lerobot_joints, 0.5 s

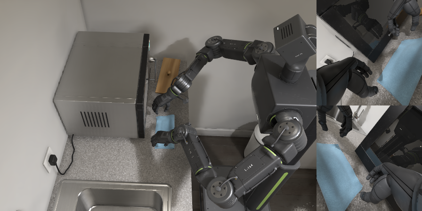R joints 52 49 -74 109 31 -54 48, 529 -143 962, 9 1 -100, 93 36 8, 33, tips 13 17 104, 18 62 105, 3 62 105, -10 62 102, -23 64 92. L joints 58 37 -83 108 24 -62 62, 524 53 970, 11 -4 -99, -93 34 -11, 32, tips 13 -17 105, 18 -62 105, 3 -62 105, -10 -62 102, -23 -64 92. Torso joints 845. Camera 523 769 2133, 2 -63 -78, -100 -4 1
{"right_j1.pos": 51.7, "right_j2.pos": 48.7, "right_j3.pos": -74.4, "right_j4.pos": 109.1, "right_j5.pos": 31.1, "right_j6.pos": -54.0, "right_j7.pos": 48.0, "right_grip.pos": 40, "right_thumb_x.pos": 12.7, "right_thumb_y.pos": 16.8, "right_thumb_z.pos": 104.2, "right_index_x.pos": 18.1, "right_index_y.pos": 62.1, "right_index_z.pos": 105.1, "right_middle_x.pos": 3.2, "right_middle_y.pos": 61.7, "right_middle_z.pos": 105.4, "right_ring_x.pos": -10.5, "right_ring_y.pos": 61.8, "right_ring_z.pos": 102.1, "right_little_x.pos": -23.4, "right_little_y.pos": 63.8, "right_little_z.pos": 91.6, "left_j1.pos": 58.1, "left_j2.pos": 36.6, "left_j3.pos": -82.8, "left_j4.pos": 108.2, "left_j5.pos": 24.2, "left_j6.pos": -61.5, "left_j7.pos": 62.1, "left_grip.pos": 40, "left_thumb_x.pos": 12.6, "left_thumb_y.pos": -16.9, "left_thumb_z.pos": 104.5, "left_index_x.pos": 17.8, "left_index_y.pos": -61.8, "left_index_z.pos": 105.3, "left_middle_x.pos": 3.4, "left_middle_y.pos": -61.7, "left_middle_z.pos": 105.1, "left_ring_x.pos": -10.2, "left_ring_y.pos": -62.0, "left_ring_z.pos": 102.1, "left_little_x.pos": -23.1, "left_little_y.pos": -64.0, "left_little_z.pos": 91.7, "t1.pos": 844.7}

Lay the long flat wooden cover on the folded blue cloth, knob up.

{"right_j1.pos": 51.3, "right_j2.pos": 70.9, "right_j3.pos": -75.0, "right_j4.pos": 117.6, "right_j5.pos": 36.2, "right_j6.pos": -38.1, "right_j7.pos": 31.8, "right_grip.pos": 40, "right_thumb_x.pos": 12.6, "right_thumb_y.pos": 16.7, "right_thumb_z.pos": 104.6, "right_index_x.pos": 18.1, "right_index_y.pos": 62.2, "right_index_z.pos": 105.0, "right_middle_x.pos": 3.3, "right_middle_y.pos": 61.1, "right_middle_z.pos": 104.9, "right_ring_x.pos": -10.4, "right_ring_y.pos": 62.0, "right_ring_z.pos": 102.4, "right_little_x.pos": -23.3, "right_little_y.pos": 63.9, "right_little_z.pos": 91.5, "left_j1.pos": 52.0, "left_j2.pos": 64.7, "left_j3.pos": -78.7, "left_j4.pos": 131.2, "left_j5.pos": 10.5, "left_j6.pos": -50.5, "left_j7.pos": 69.5, "left_grip.pos": 40, "left_thumb_x.pos": 12.5, "left_thumb_y.pos": -16.1, "left_thumb_z.pos": 104.4, "left_index_x.pos": 17.7, "left_index_y.pos": -61.7, "left_index_z.pos": 105.3, "left_middle_x.pos": 3.6, "left_middle_y.pos": -61.1, "left_middle_z.pos": 104.9, "left_ring_x.pos": -10.5, "left_ring_y.pos": -61.4, "left_ring_z.pos": 102.2, "left_little_x.pos": -23.3, "left_little_y.pos": -63.8, "left_little_z.pos": 92.2, "t1.pos": 844.2}
